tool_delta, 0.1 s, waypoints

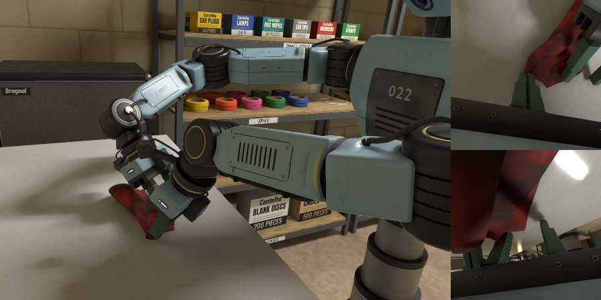R -81 352 618, 58 78 -22, 36 0 93, 47. L -97 342 515, -44 87 23, 45 -1 89, 2. Camera 370, 2 34 94, 100 -6 0

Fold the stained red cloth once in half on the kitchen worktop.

R496497493499501500499 L498497504502499498498
